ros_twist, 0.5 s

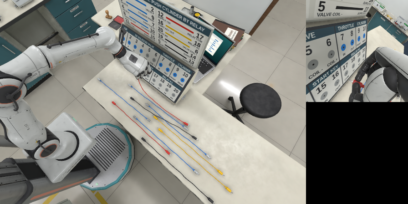R 679 -75 153, 6 2 -100, 26 -97 0, 0, tips 25 53 154, 26 79 156, 9 64 89, -14 61 79, -32 60 72. Base. Camera 381 -460 892, 24 26 -93, 64 -76 -5

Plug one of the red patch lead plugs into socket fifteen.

twist: {linear: {x: -0.012, y: 0.097, z: -0.103}, angular: {x: -0.04, y: 0.15, z: -0.47}}
gripper: {position: 0.000}
thumb: {thumb_x: 0.000, thumb_y: 0.000, thumb_z: 0.000}
index: {index_x: 0.000, index_y: 0.000, index_z: 0.000}
middle: {middle_x: 0.000, middle_y: 0.000, middle_z: 0.000}
ring: {ring_x: 0.000, ring_y: 0.000, ring_z: 0.000}
little: {little_x: 0.000, little_y: 0.000, little_z: 0.000}
cmd_vel: {linear: {x: 0.000, y: 0.000}, angular: {z: 0.000}}
